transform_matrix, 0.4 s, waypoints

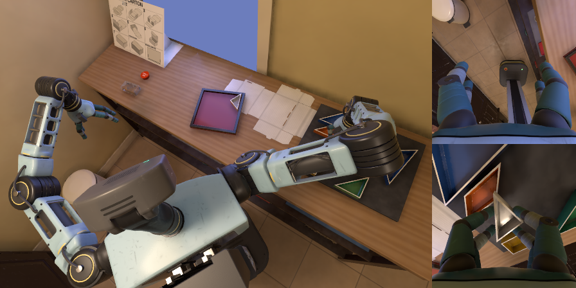R 89 -638 91, -1 0 -100, -99 14 1, 25, tips 19 -20 130, 19 22 131, -19 21 131, -19 -20 130. L 559 149 269, 0 0 -100, 0 -100 0, 112, tips 19 66 131, 19 -66 131, -19 -66 131, -19 66 131. Base. Camera -87 -140 963, 43 -8 -90, -47 -87 -15
right matrix: -0.135 -0.991 -0.005 0.089 -0.991 0.135 0.000 -0.638 0.001 0.005 -1.000 0.091; gripper: 0.025; thumb: 0.019 -0.020 0.130; index: 0.019 0.022 0.131; middle: -0.019 0.021 0.131; ring: -0.019 -0.020 0.130
left matrix: 1.000 0.000 -0.002 0.559 0.000 -1.000 0.002 0.149 -0.002 -0.002 -1.000 0.269; gripper: 0.112; thumb: 0.019 0.066 0.131; index: 0.019 -0.066 0.131; middle: -0.019 -0.066 0.131; ring: -0.019 0.066 0.131
base: 0.000 0.000 0.000

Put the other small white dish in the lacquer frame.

right matrix: 0.335 -0.942 0.002 0.188 -0.942 -0.335 0.002 -0.599 -0.001 -0.003 -1.000 0.091; gripper: 0.011; thumb: 0.019 -0.006 0.125; index: 0.019 0.000 0.122; middle: -0.019 -0.001 0.122; ring: -0.019 0.000 0.123
left matrix: 1.000 0.000 -0.001 0.559 0.000 -1.000 0.000 0.149 -0.001 0.000 -1.000 0.269
